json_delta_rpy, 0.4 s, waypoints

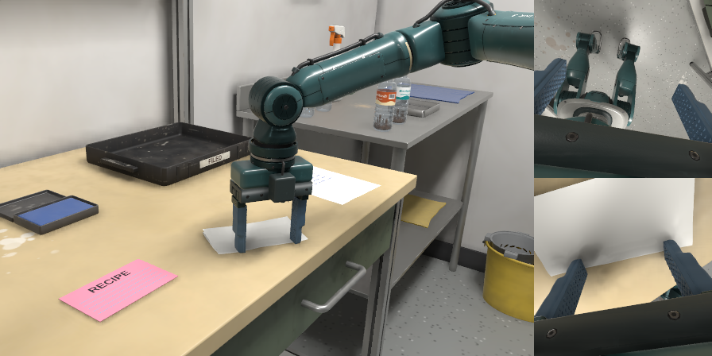R 351 -510 13, 0 -1 -100, -98 -22 0, 80. L 350 -38 385, 0 0 -100, 0 -100 0, 110. Camera 499 170 356, -19 -92 -33, -98 19 4

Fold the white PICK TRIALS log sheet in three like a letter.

{"right": {"position": {"x": -10.8, "y": -3.9, "z": 8.0}, "rotation": {"roll": 0.5, "pitch": 0.1, "yaw": 0.0}}, "left": {"position": {"x": 0.8, "y": -0.6, "z": -0.6}, "rotation": {"roll": 0.1, "pitch": 0.0, "yaw": 0.0}}}
